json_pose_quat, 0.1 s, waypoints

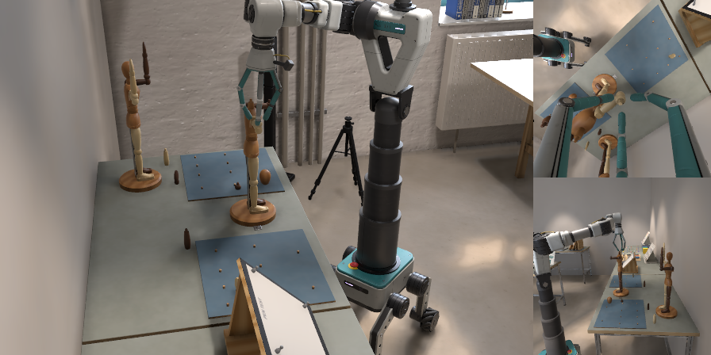R 680 -59 383, 4 -6 -100, 94 -34 6, 37, tips 0 -24 199, 21 12 200, -22 12 200. Base. Camera 1920 975 1050, -69 -56 -47, -63 78 0
{"arm": {"position": [0.680, -0.059, 0.383], "rotation": [0.037, 0.818, 0.574, 0.000], "gripper": 0.037, "thumb": [0.000, -0.024, 0.199], "index": [0.021, 0.012, 0.200], "middle": [-0.022, 0.012, 0.200]}, "base": [0.000, 0.000, 0.000]}

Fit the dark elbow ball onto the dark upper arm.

{"arm": {"position": [0.684, -0.075, 0.404], "rotation": [0.040, 0.817, 0.575, 0.005], "middle": [-0.021, 0.012, 0.199]}, "base": [0.000, 0.001, 0.000]}
